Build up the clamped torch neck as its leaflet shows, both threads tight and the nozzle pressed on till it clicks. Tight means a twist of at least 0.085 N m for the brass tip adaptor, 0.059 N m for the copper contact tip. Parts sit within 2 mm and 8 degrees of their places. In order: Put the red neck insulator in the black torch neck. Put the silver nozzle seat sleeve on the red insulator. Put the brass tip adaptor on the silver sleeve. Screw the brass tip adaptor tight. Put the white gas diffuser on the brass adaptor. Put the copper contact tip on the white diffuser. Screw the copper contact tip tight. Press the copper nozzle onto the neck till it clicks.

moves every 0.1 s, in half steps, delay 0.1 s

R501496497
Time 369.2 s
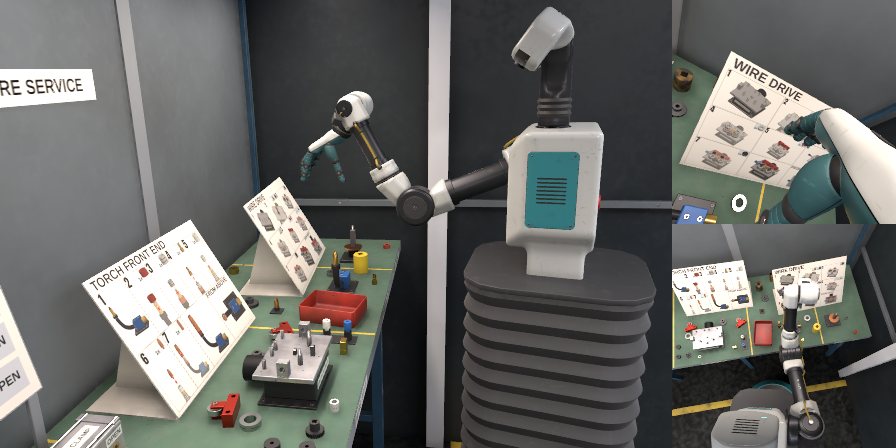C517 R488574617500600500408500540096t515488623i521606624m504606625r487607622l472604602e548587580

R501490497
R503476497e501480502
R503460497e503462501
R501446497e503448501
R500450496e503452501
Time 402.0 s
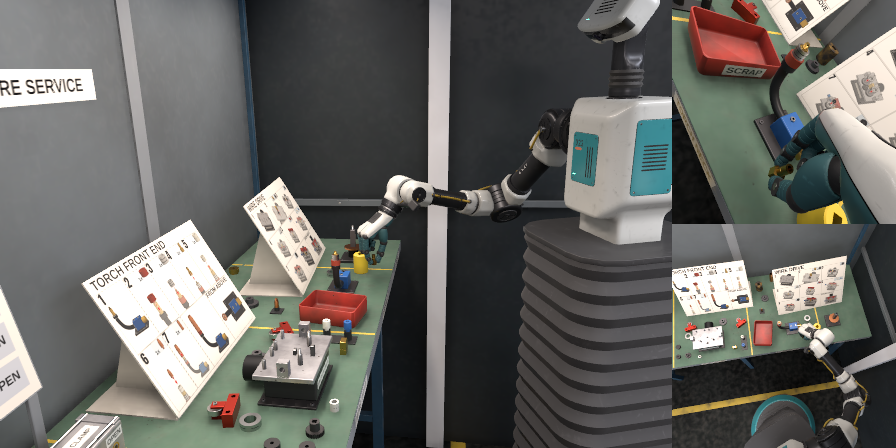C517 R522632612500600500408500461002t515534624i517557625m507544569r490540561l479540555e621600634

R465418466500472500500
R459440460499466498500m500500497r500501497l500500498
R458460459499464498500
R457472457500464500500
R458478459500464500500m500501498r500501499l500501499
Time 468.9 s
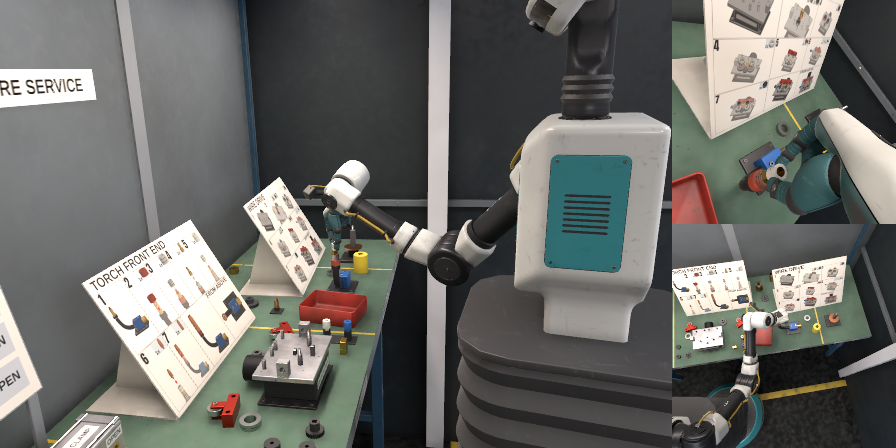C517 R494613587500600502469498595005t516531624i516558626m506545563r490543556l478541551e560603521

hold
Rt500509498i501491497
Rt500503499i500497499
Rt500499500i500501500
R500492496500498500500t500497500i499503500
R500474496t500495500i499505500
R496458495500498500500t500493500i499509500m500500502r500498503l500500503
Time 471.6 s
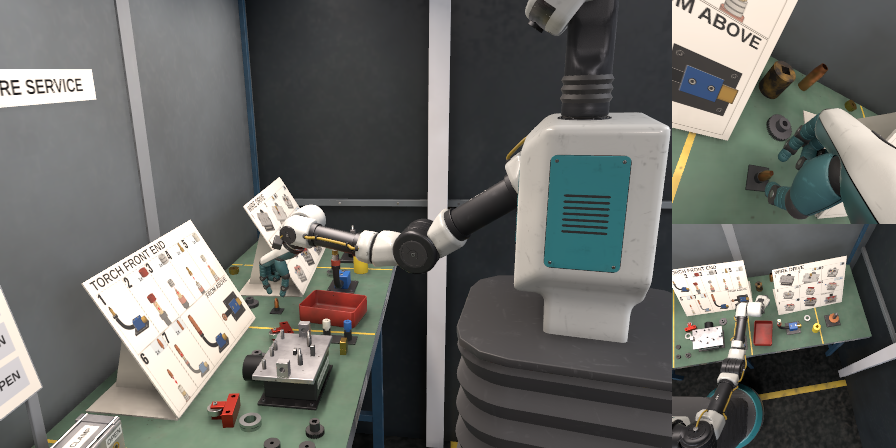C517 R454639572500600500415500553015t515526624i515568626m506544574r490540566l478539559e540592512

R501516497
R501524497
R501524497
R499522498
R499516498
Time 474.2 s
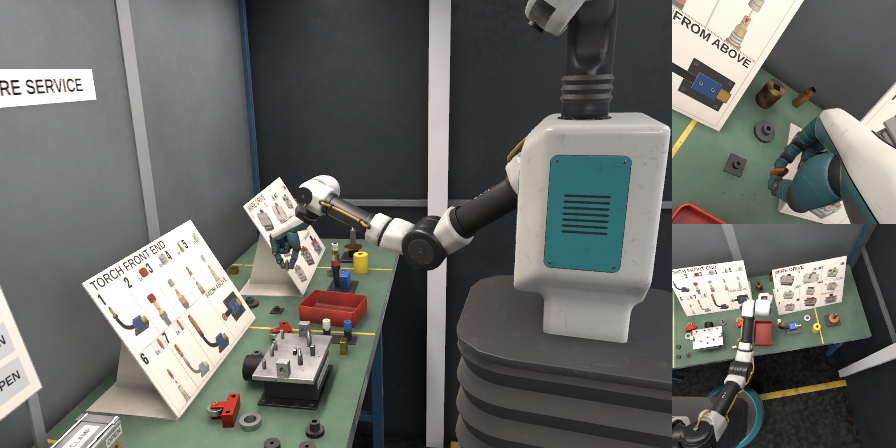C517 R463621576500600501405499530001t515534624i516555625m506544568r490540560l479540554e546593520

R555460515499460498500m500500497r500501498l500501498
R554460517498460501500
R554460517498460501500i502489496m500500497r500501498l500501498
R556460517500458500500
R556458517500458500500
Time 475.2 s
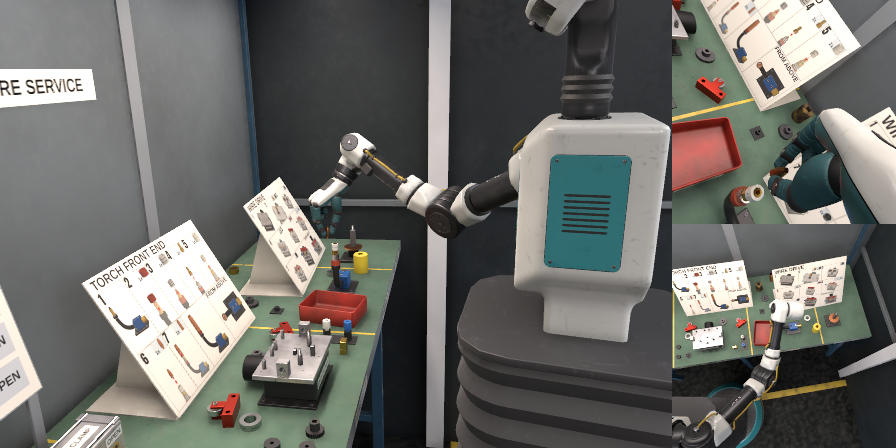C517 R491603586500600501408500461002t515534624i516555625m507545562r490542556l478541551e563583543

R519508503500486500500
R508514499
R504504499500498500500
hold
hold
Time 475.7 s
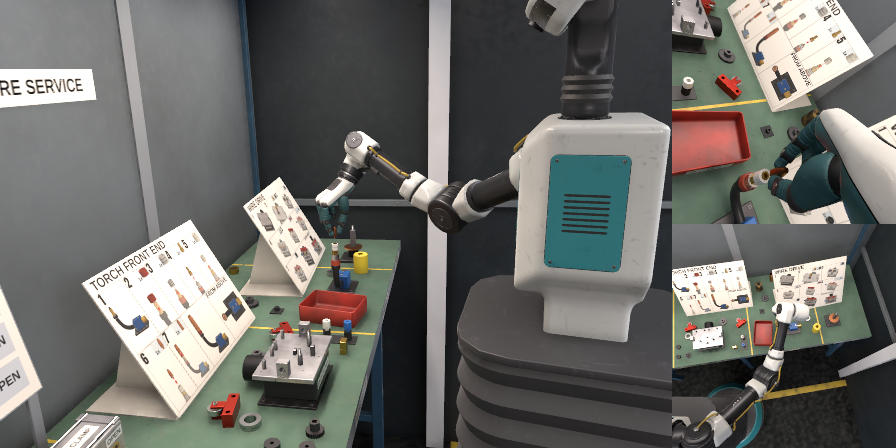C517 R494604587500600501412500453002t515534624i516555625m507545562r490542556l478541551e565581545

R502506495504500499500
R502514493508500499500
R502516493
R502510495
R500504496
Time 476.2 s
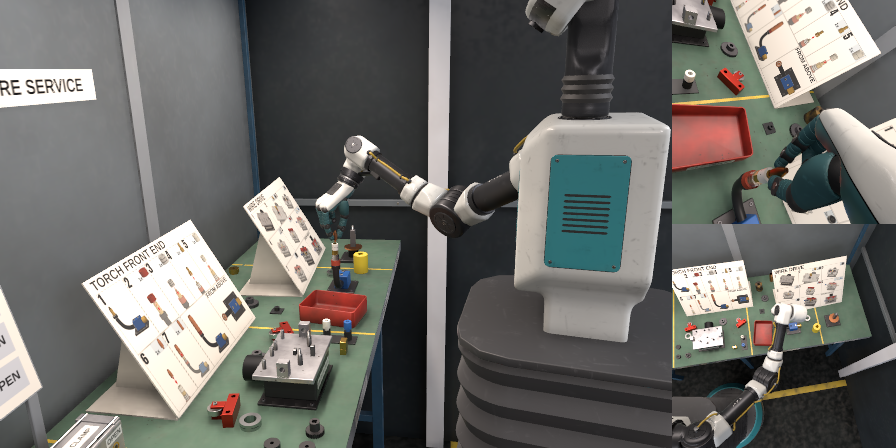C517 R494607587500600504412502453002t515534624i516555625m507545562r490542556l478541551e566583544

hold
hold
Rt502512496r500501500
hold
R501498497
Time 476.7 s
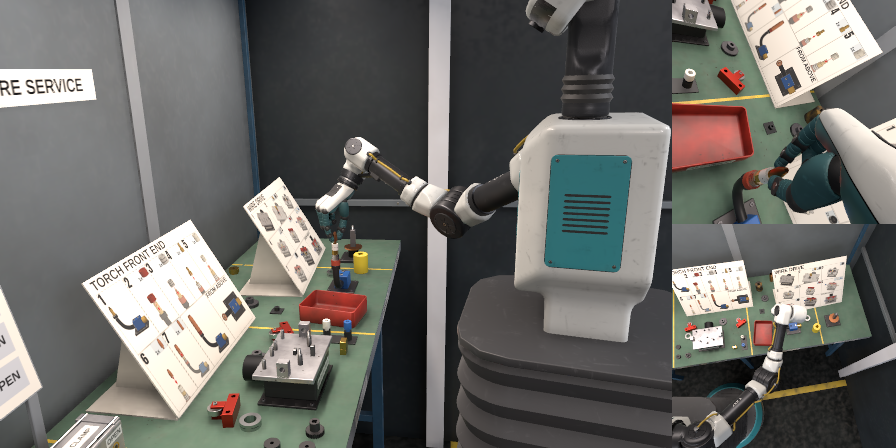C517 R494608586500600504412502453002t515534624i516556625m507545562r490543556l478541551e566583544

hold
R503500497
R503500497500502500500
R501500497500506500500
R501500497500512500500
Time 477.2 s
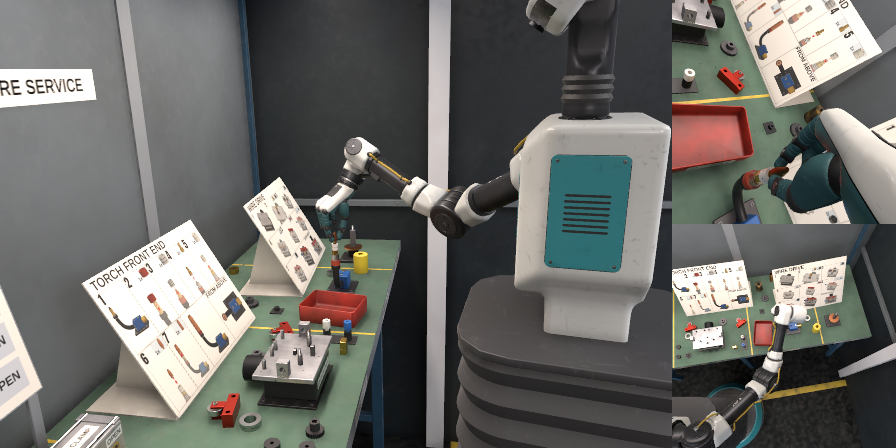C517 R494608586500600504411502454002t515534624i516556625m507545562r490543556l478541551e566583544

R501500497500528500500
R501498497500550500500
R503500497500572500500
R503496497502592499500
R501496497502604499500
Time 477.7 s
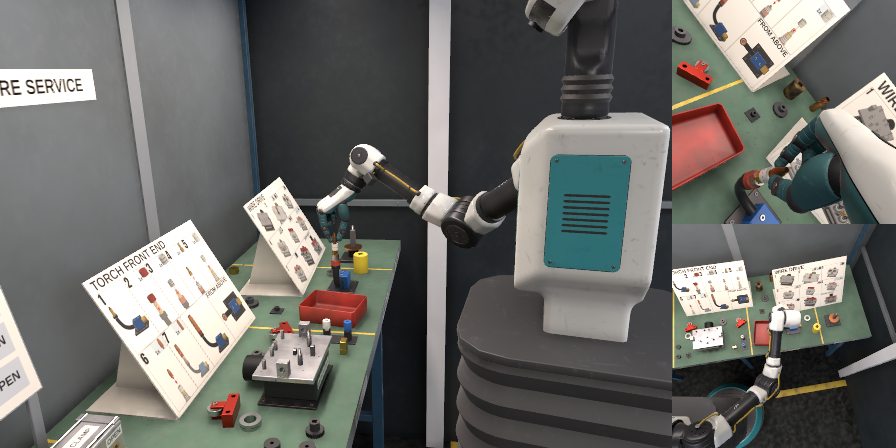C517 R494608587502600503400502492001t515535624i516556626m507545562r490543556l478541551e572589543

R501496497500610500500
R501496497500614500500
R501496497502616499500
R501494497502616499500
R501494497501614497500
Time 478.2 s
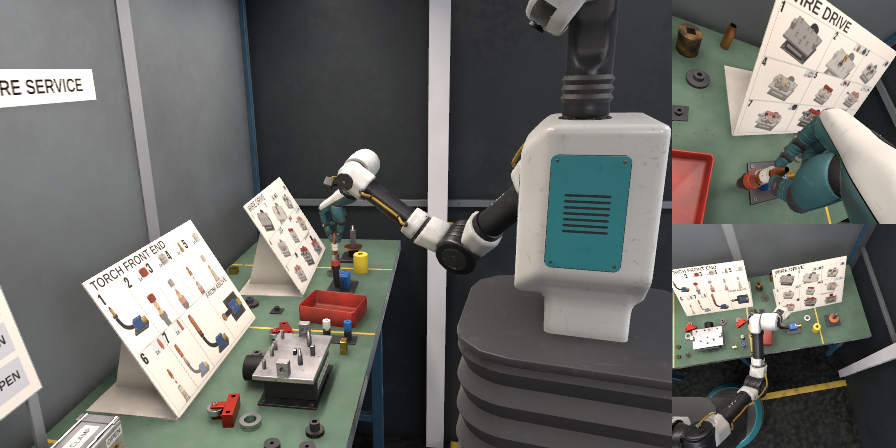C517 R494608587503600500438502578001t515535624i516556626m507545562r490543556l478541551e566600530

R501494497501616497500
R501494497501614497500
R503494497501616497500
R503494497501614497500
R503494497501604497500
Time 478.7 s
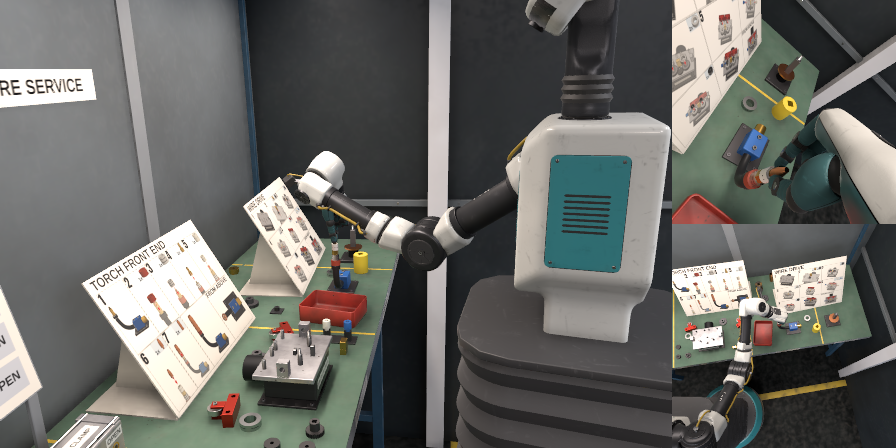C517 R495609587502600496533503594001t515534624i516556626m507545562r490543556l478541551e545593519

R502494495501584497500
R502494495500556500500
R500494496500526500500
R501494497
hold
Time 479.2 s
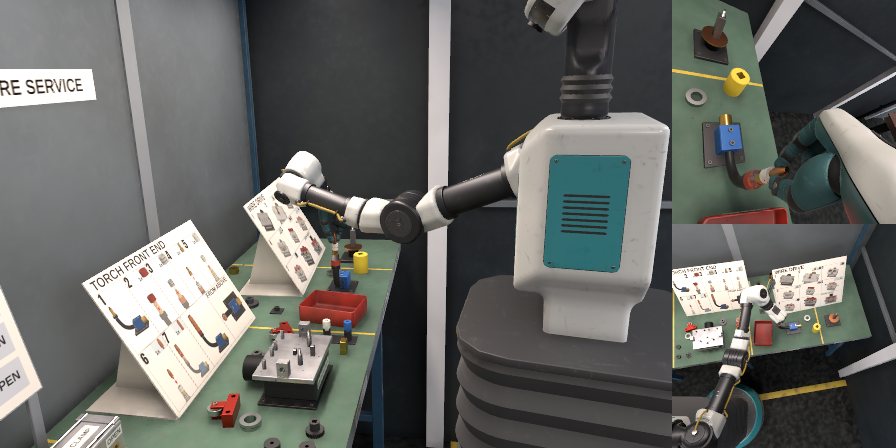C517 R495609587500600496577502564001t515534624i516556626m507545562r490543556l478541551e534578520

hold
Rt502506498i501493498
R501494497500496500500t500501500i500499500
R501494497500482500500t500498500i500502500
R500496496500462500500t500496500i500504500
R500496496500432500500t500496500i499504500
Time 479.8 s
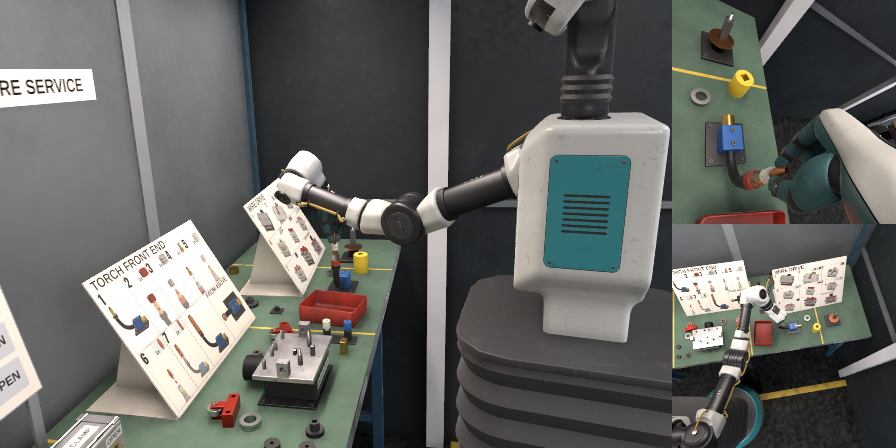C517 R494608587501600496571502571004t514533624i516558626m507545562r490543556l478541551e535579520

R502496495501410502500
R503496497501396502500t501500500i499504500m500500502r500499501l500499501
R503496497503394501500i500503499r500500503l501498503
R501496497503394501500m500498507r500499504l501498505
R501496497501394502500t500500501m500498508r500498507
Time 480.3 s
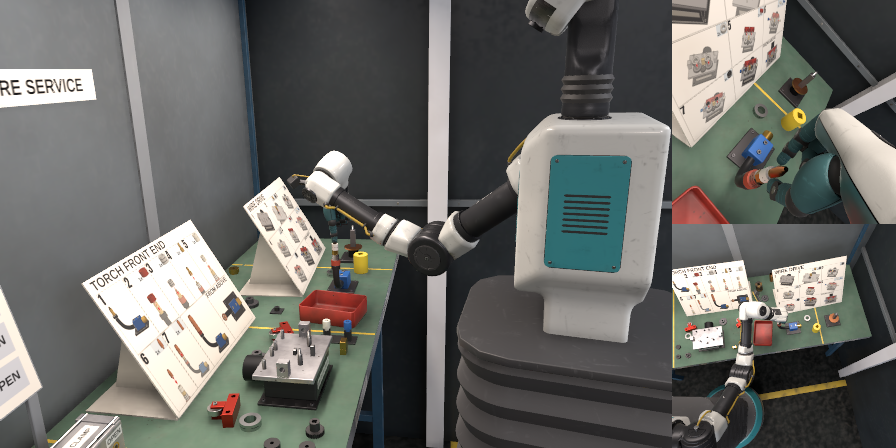C517 R495608587502600498497502600009t515530624i515563625m507545564r490542558l478540553e549596520

R501496497500394500500t500499500
R500496496501394502500m500501504r500499504l500500502
R500496496499394503500m500500502r500500502
R502496495496394501500m500500502r500500502l500500502
R503496497496394501500
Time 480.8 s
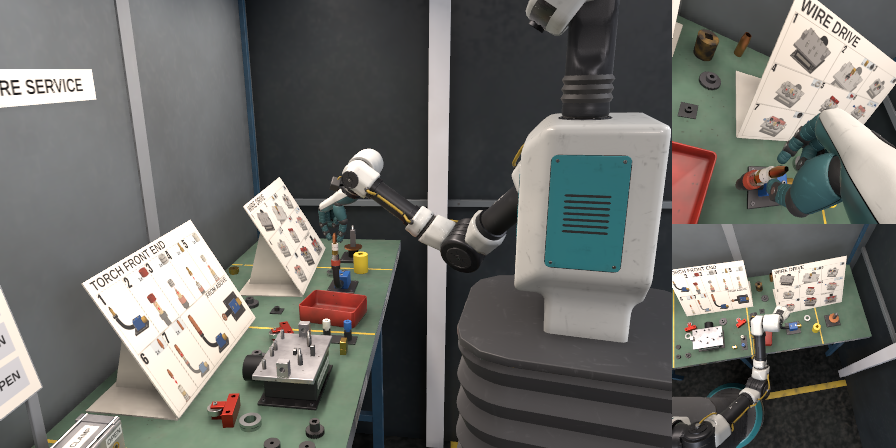C517 R494608587502600502417501556009t515530624i516564625m507543573r490540565l478539557e569600532

R501496497496394501500l501500502
R500496500497394503500m500500501
R499496498496396501500
R501494497496404501500
R501494497496412501500
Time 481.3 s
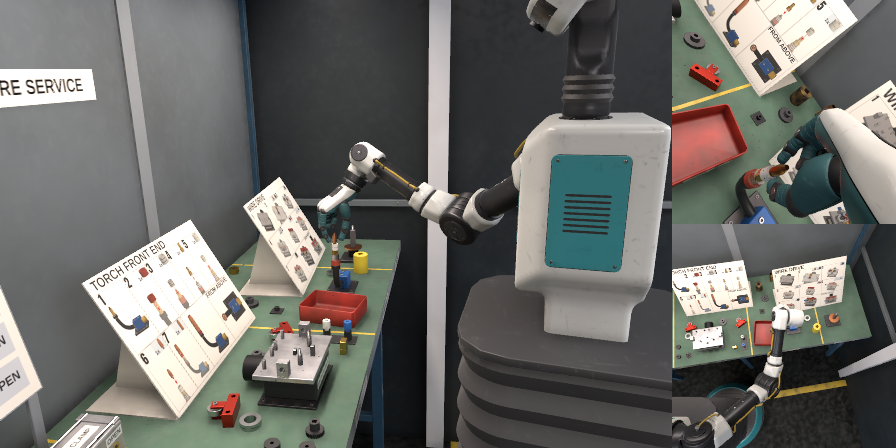C517 R494608587501600501405501468009t515530624i516564625m507543574r490540566l479539559e571587544

R501496497498422501500
R500494496500434500500
R502494493500452500500
R504494494500476500500
hold
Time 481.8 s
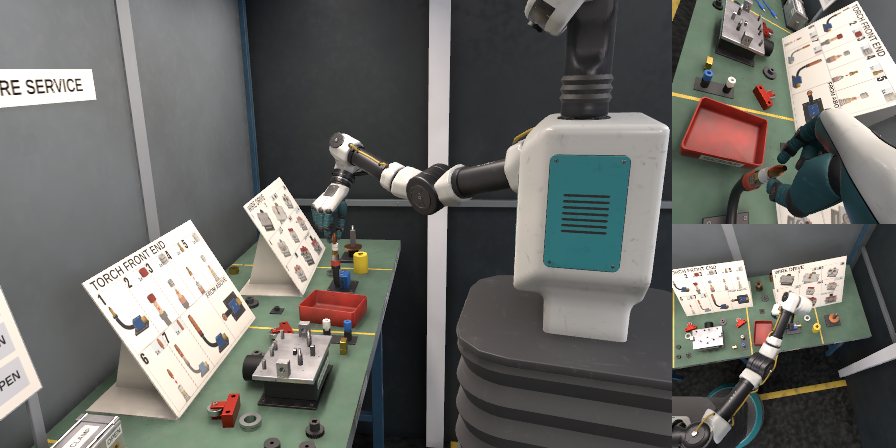C517 R494608587500600500438500422009t515530624i516564625m507543574r490540566l479539559e552569544

hold
hold
hold
hold
R502496493
hold
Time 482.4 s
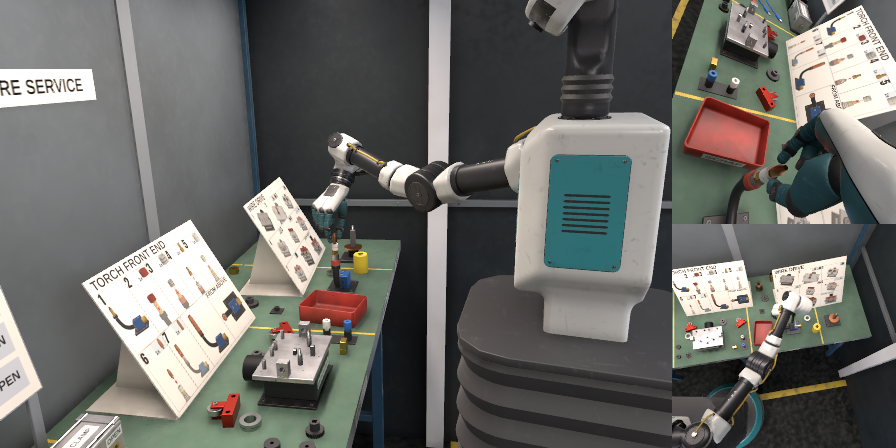C517 R494608587500600500438500421009t515530624i516564625m507543574r490540566l479539559e551567544

hold
hold
Rt500504500i500496500
hold
hold
R504496494500502500500t500503500i500496500
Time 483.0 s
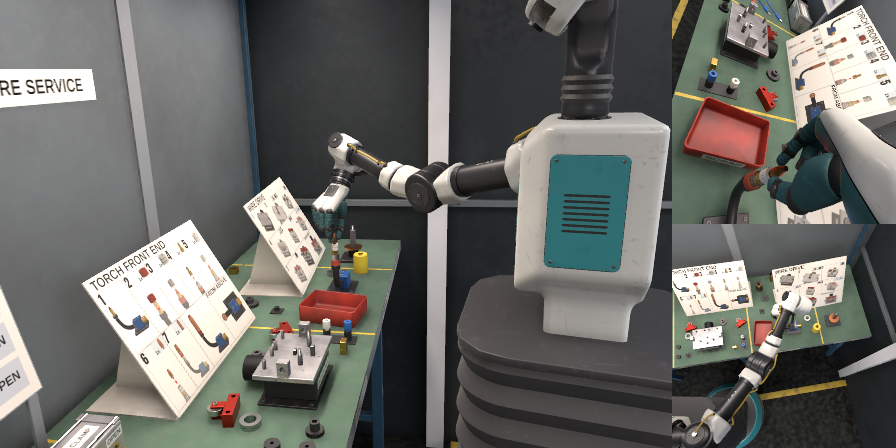C517 R494608587500600500438500421004t515533624i516561625m507543574r490540566l479539559e551568544

R504496494500508500500t500503500i501496500
R502496495500516500500i501496500
R503496497502536499500t500499500i500499500
R503496497502556499500t500505498i500495498m500500499r500500499l500500499
R505496496500576500500t501511496i501490496m500500497r500500497l500500498
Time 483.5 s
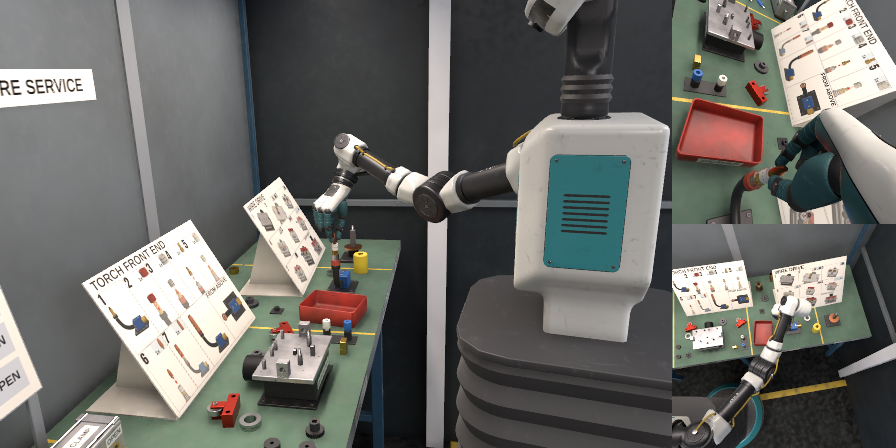C517 R494608587501600500425501434002t515534624i516559626m507543574r490540566l479539559e556574544

R502496495499588503500t501513496i502486495l501500497
R503496497501598502500t502512496m500500497r500500497
R501496497501604502500m500500497r500500497l501501497
R501496497500608500500m500500497
R501496497500610500500m500500497r500500497l500500498
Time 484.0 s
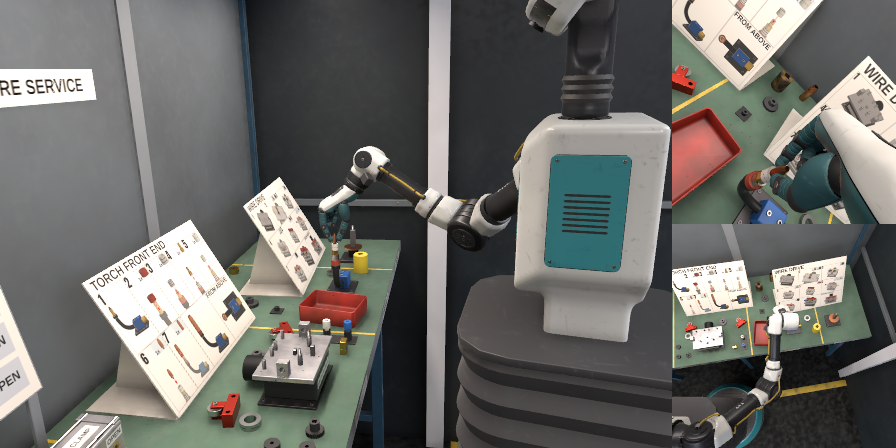C517 R494608586500600500400500510000t514536623i516558625m507543570r490540562l479540555e575591543

R501496497502612499500m500500497r500500497l500500498
R503496497502614499500
R503496497502614499500m500500497r500501497l500501498
R503496497501616497500
R503496497501616497500m500500497
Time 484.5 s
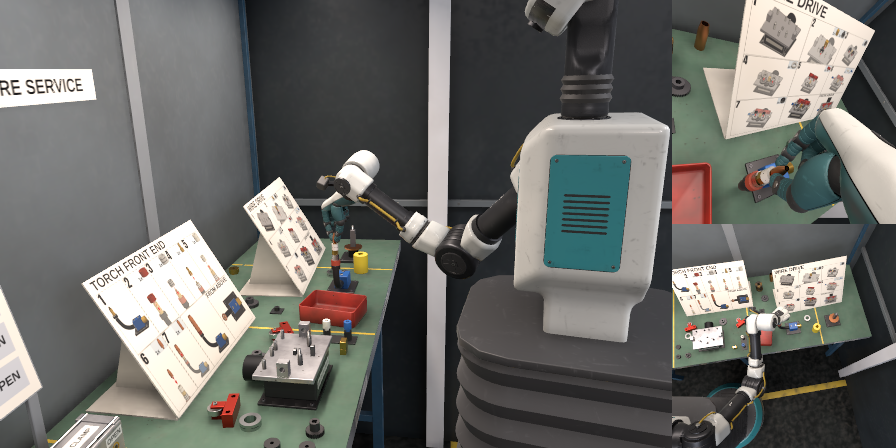C517 R494608587499600500453500588000t515536623i516558625m507544566r490541558l479540552e565601527

R503496497501616497500
R503496497499614496500t502511497m500501498r499501499l500501499
R503496497499614496500
R505496496501604497500
R504496494501584497500r500502499
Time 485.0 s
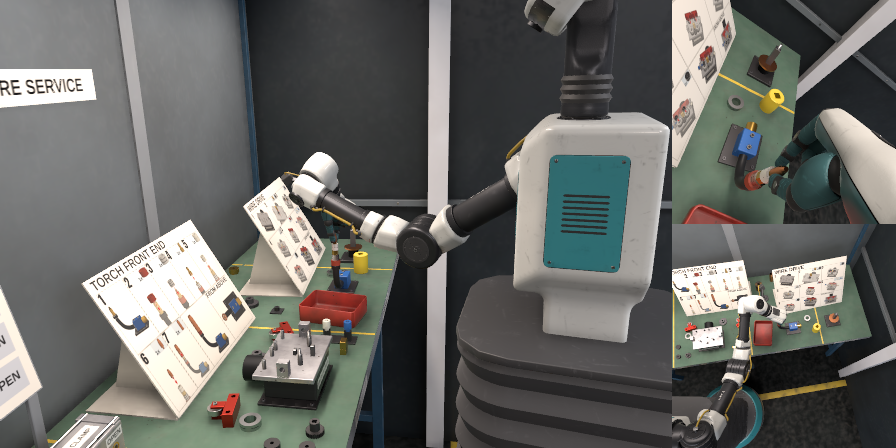C517 R494608587499600500550501586001t515535624i516557625m507545563r490542556l478541551e543591518

R504496494502558499500
R502496495500528500500
R502496495500508500500
hold
hold
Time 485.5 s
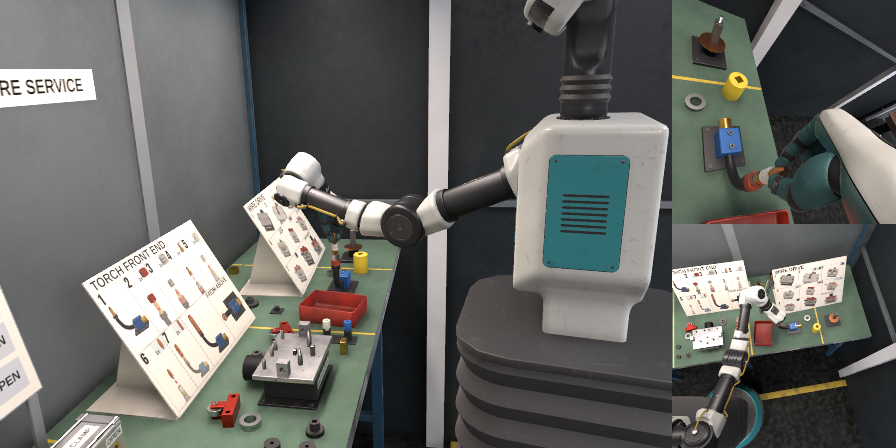C517 R495608587500600501577500564001t516535624i516557625m507545563r490543556l478542551e535580519

Rt500508498i501493498
R502496495498494501500t500501500i500499500
R502496495498480501500t500498500i500502500
R501496497500460500500t500496500i500503500
R501498497500430500500t499496500i499503500
R501496497500408500500
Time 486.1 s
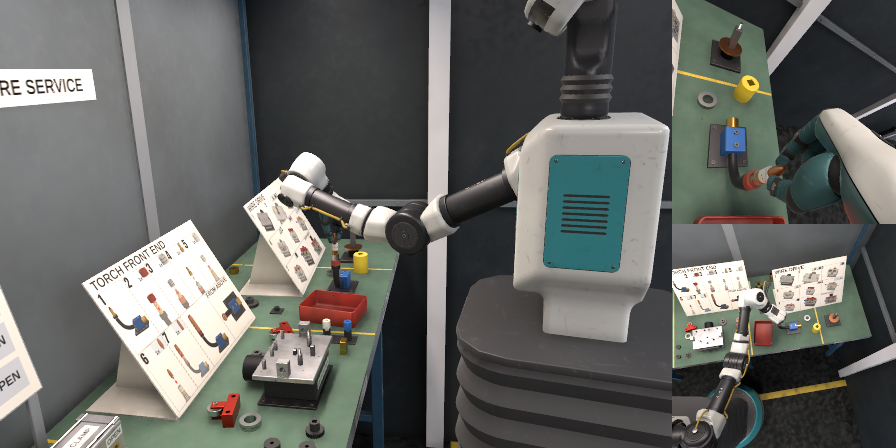C517 R495608587500600500563500577005t516532624i516560625m507545563r490543556l478542551e537584519

R501498497500396500500i500502500m500500502r500499502l500499501
R501496497501394502500i500502500m500499505r500498504l500499504
R501496497501394502500i500502500m500499504r500497505l500499503
R501496497500394500500m499499507r500499506l501499505
R501496497500394500500m499500504
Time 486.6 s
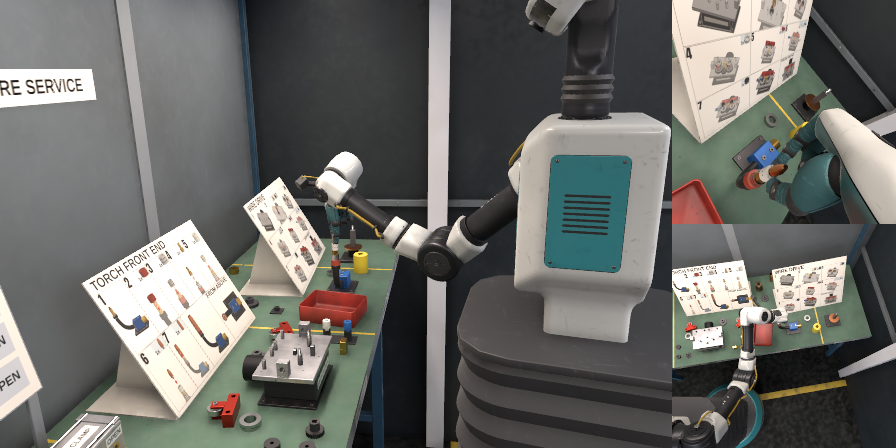C517 R495608587500600500478500597008t516530624i515563626m507544567r490541560l478540554e554600521

R500496496498394501500m499501504r500500504l500500503
R500496496498394501500m500500502l500500502
R500494496499394503500m500500502r500500502l500500502
R499494498499394503500m500500502
R501496497498394501500m500500502r500500501
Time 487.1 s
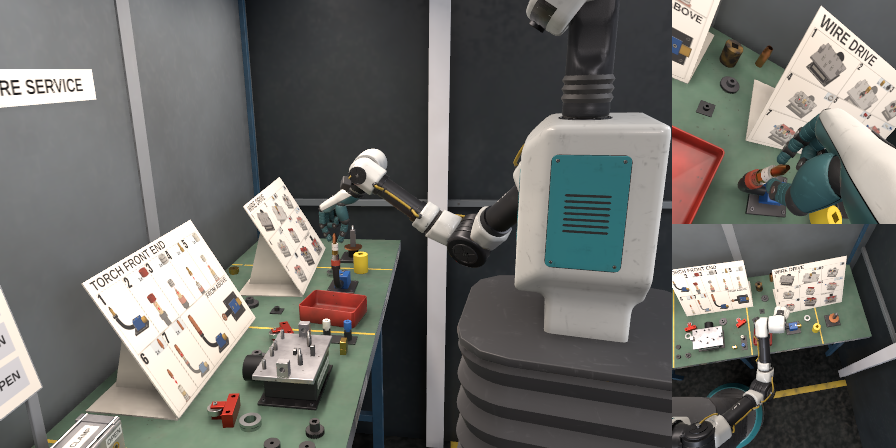C517 R495608586501600501408500540008t515530624i515564626m506543572r490541565l478540559e573598536

R501496497496396501500m500500502l501499501
R499494498496396501500
R499494498498404501500
R499494498498412501500
R500496496498422501500
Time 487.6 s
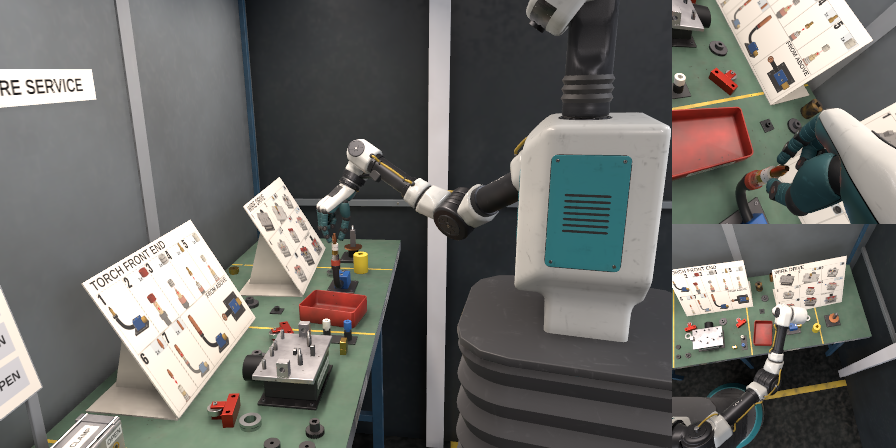C517 R494608587501600500411501454008t515530624i515563626m506543574r490540566l479539560e568584544

R500494496500434500500
R502494495500450500500
hold
R504494494
R505496496503500501500
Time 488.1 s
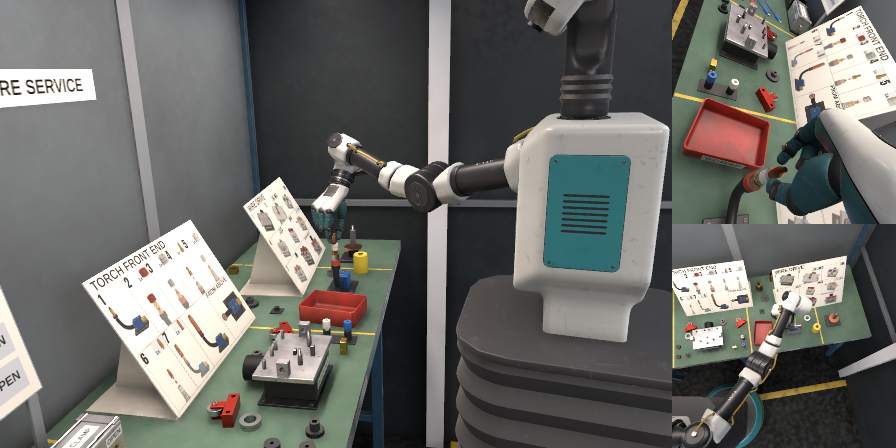C517 R494608587500600499438500421009t515530624i515563626m506543574r490540566l479539560e551567544

hold
hold
Rt499505500i500494500
hold
R502496495500502500500t500505500i501494500
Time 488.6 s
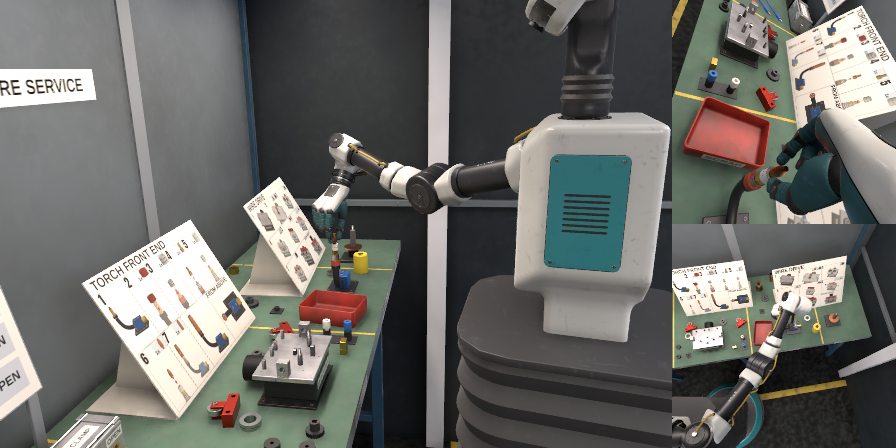C517 R494608587500600500438500421005t515532624i515561626m506543574r490540566l479539560e552568544

Rt500505500i501493500
R503496497500508500500t500501500i500496500
R503496497500516500500t501506498i501493497m500500499r500500499l500500499
R503498497502534499500t501512496i502488495m500500497r500500497l500500498
R504498499502554499500t502516494i503485493l501500497
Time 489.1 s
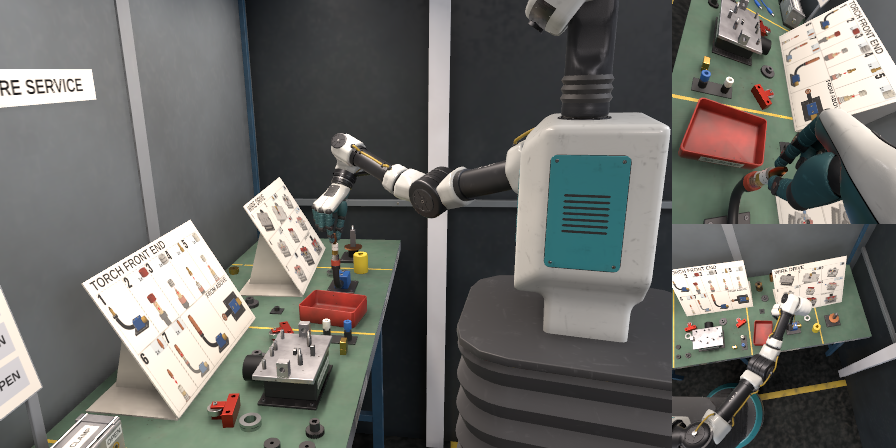C517 R494608587500600500432500427001t515534625i516557626m506543574r490540566l479539559e554571544

R506496498500572500500t502515495m500500497r500500497
R505496496498586501500i503484494m500500497r500500497l501501497
R502494495501596502500m500500497r500500497
R502494495501602502500m500500497r500500497l500500498
R502496495500606500500m500500497r500500497l500500498
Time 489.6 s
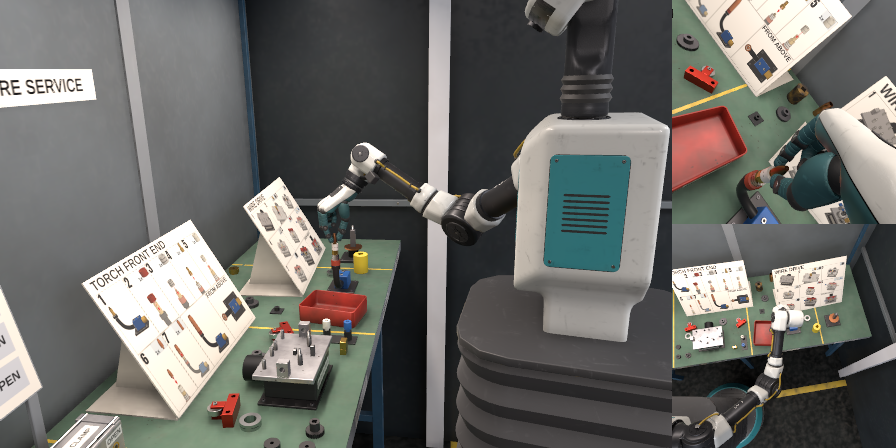C517 R494608587500600500401500489000t513536624i517557626m506544569r490540561l479540555e572588544

R501496497500612500500
R501496497502614499500t505513496m500500497r500501497l500501498
R503496497502614499500
R503496497502614499500t506513496m500500497l500501498
R503496497501616497500
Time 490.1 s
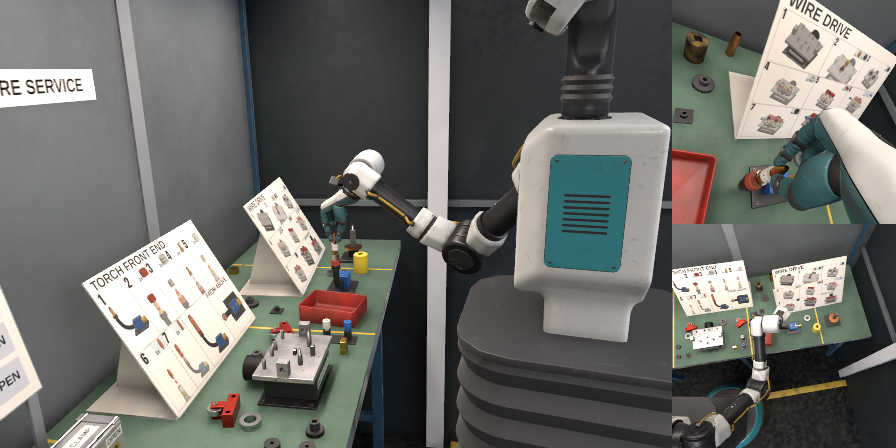C517 R494608587499600499435500576000t513536624i518557626m506544565r490541557l479540552e570600532

R502496495501616497500m500501498r499501499l500501499
R502496495501616497500
R502496495501616497500
R502496495499614498500
R500496496499606498500
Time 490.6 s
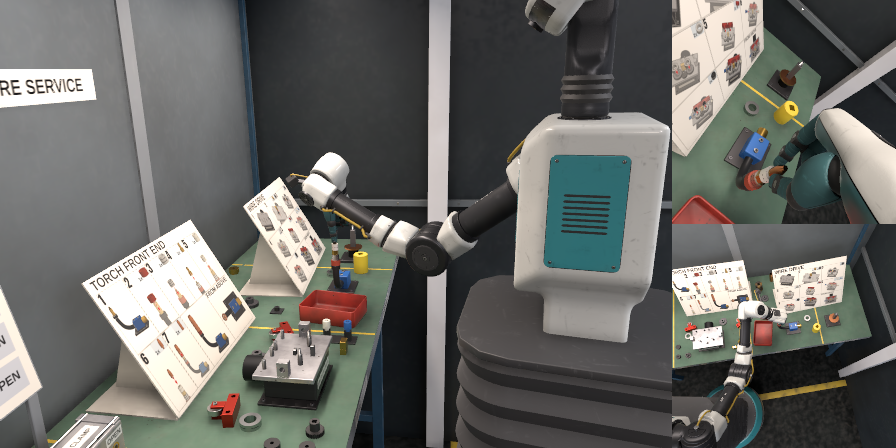C517 R495608587499600500530500595000t515536624i518557626m506545563r490542556l478541551e547596518

R502494495501588497500i501484494r500501499
R502494495501562497500
R502494495499532498500
hold
hold
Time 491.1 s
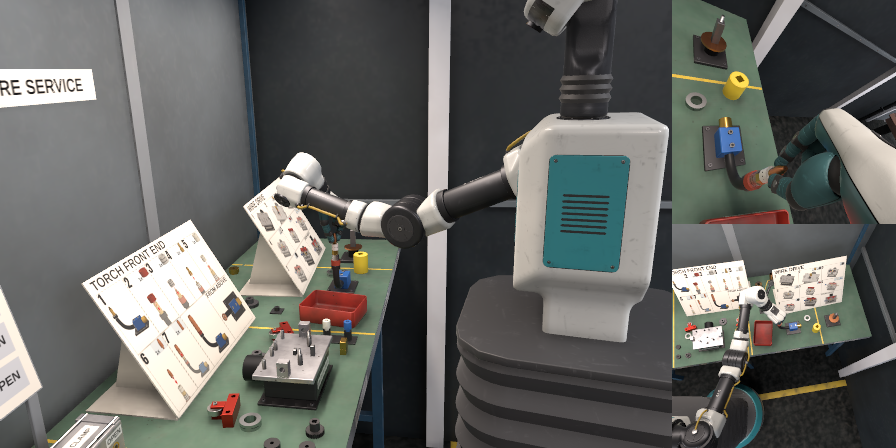C517 R495608587500600500577500564000t516535624i517557626m506545563r490543556l478541551e535580519

hold
Rt501510497i501490496
R501496497501496502500t500502499i500498499
R501496497501480502500t500498500i500502500
R501496497500462500500t500496500i500503500
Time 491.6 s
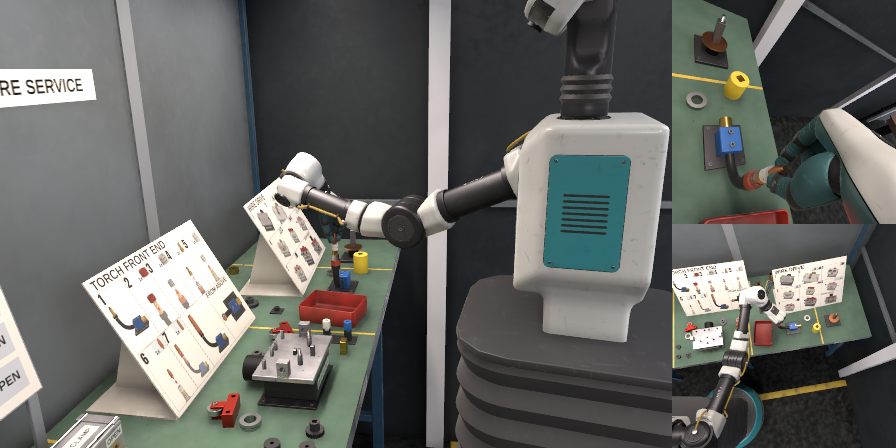C517 R495608587500600500575500566002t517535624i516558626m506545563r490543556l478541551e535580519

R501496497500434500500t500494500i500507500m500500501r500500501l500500501
R501496497500410500500t498495500i499506499m500499505r500500503l500500503
R503498497500396500500t498498500i499504500m500499504r500497505l500499503
R503496497502392499500i499500500m500499507r500498506l501498506
R501496497502394499500m500500505r500499503l500499503
